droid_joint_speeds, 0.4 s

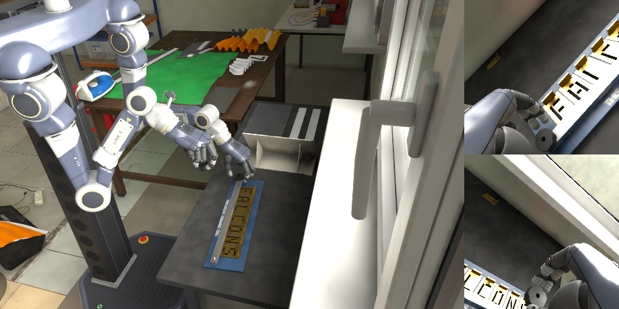R joints -14 14 -17 125 -17 -99 22, 421 -73 969, 12 0 -99, 99 3 12, 21, tips 16 27 124, 24 63 125, 6 62 125, -10 43 56, -22 42 51. L joints -1 -4 -6 100 1 -59 -3, 442 146 760, -1 0 -100, -99 16 1, 47, tips 15 -16 124, 24 -77 125, 6 -78 125, -10 -40 66, -22 -40 59. Torso joints 598. Base. Camera 794 -834 1579, -29 77 -57, 95 30 -7

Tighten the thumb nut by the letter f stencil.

[0.00, 0.00, 0.00, 0.00, 0.00, 0.00, 0.00, 0.94, 0.000, 0.000, 0.000, 0.000, 0.000, 0.000, 0.000, 0.000, 0.000, 0.000, 0.000, 0.000, 0.000, 0.000, 0.000, -0.23, 0.18, -0.39, -0.16, -1.20, -0.60, 2.23, 0.51, 0.000, 0.000, 0.000, 0.000, 0.000, 0.000, 0.000, 0.000, 0.000, 0.000, 0.000, 0.000, 0.000, 0.000, 0.000, 0.000, 0.000, 0.000, 0.000]
